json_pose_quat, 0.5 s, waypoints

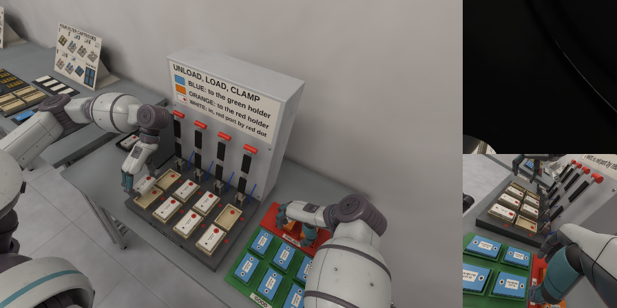R 655 -558 95, 0 0 -100, 27 96 0, 63, tips 21 16 153, 30 99 155, 5 100 155. L 534 -17 82, 2 -7 -100, 100 9 2, 75, tips 21 -11 153, 30 -106 154, 6 -106 154. Base. Camera 224 -557 795, 62 35 -70, 54 -84 6
{"right": {"position": [0.655, -0.558, 0.095], "rotation": [0.001, -0.137, -0.991, 0.001], "gripper": 0.063, "thumb": [0.021, 0.016, 0.153], "index": [0.030, 0.099, 0.155], "middle": [0.005, 0.100, 0.155]}, "left": {"position": [0.534, -0.017, 0.082], "rotation": [0.032, 0.673, 0.739, -0.018], "gripper": 0.075, "thumb": [0.021, -0.011, 0.153], "index": [0.030, -0.106, 0.154], "middle": [0.006, -0.106, 0.154]}, "base": [0.000, 0.000, 0.000]}

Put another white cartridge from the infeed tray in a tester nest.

{"right": {"position": [0.655, -0.557, 0.095], "rotation": [0.000, -0.129, -0.992, 0.001]}, "left": {"position": [0.526, -0.036, 0.056], "rotation": [0.030, 0.713, 0.700, -0.019], "gripper": 0.060, "thumb": [0.022, -0.029, 0.152], "index": [0.030, -0.094, 0.154], "middle": [0.006, -0.099, 0.153]}, "base": [-0.001, 0.000, 0.001]}
